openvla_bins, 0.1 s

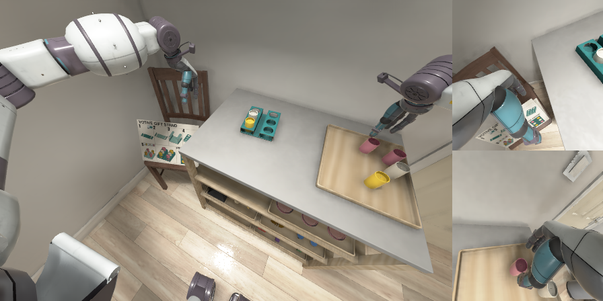R 603 -81 578, 0 62 79, 93 -28 22, 68, tips 21 14 153, 30 102 154, 6 102 154. L -168 -250 712, -3 87 49, -23 47 -85, 68, tips 22 2 154, 22 -118 154, 9 -54 93. Base. Head 22 52. Camera 1375, 0 -62 -79

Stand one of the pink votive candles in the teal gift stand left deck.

129 128 128 128 128 128 146 128 128 128 128 128 128 128 128 128 128 128 128 128 128 128 144 128 128 128 128 128 128 128 128 128 128 128 128 128 128
